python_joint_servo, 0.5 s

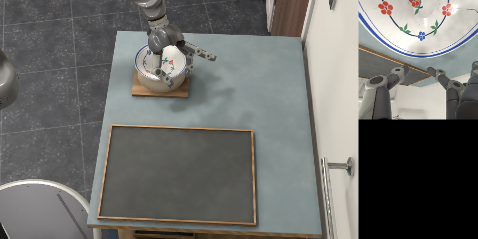R joints -44 83 -60 91 36 48 -32, 647 -102 911, 3 -52 -85, 100 0 4, 44, tips 0 -35 176, 30 125 156, 0 32 178, -30 123 159. Torso joints 929. Base. Camera -72 -1169 2359, 34 50 -79, 83 -56 0
arm.servo_j([-0.775, 1.452, -1.040, 1.586, 0.637, 0.829, -0.561])
arm.gripper.move(0.044)
arm.move_thumb(0.000, -0.035, 0.176)
arm.move_index(0.030, 0.125, 0.156)
arm.move_middle(0.000, 0.032, 0.178)
arm.move_ring(-0.030, 0.123, 0.159)
torso.move(0.929)
base.move(0.000, 0.000, 0.000)

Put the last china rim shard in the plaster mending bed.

arm.servo_j([-0.786, 1.401, -1.038, 1.639, 0.631, 0.820, -0.589])
arm.gripper.move(0.067)
arm.move_thumb(0.000, -0.049, 0.176)
arm.move_middle(0.000, 0.047, 0.178)
arm.move_ring(-0.030, 0.125, 0.157)
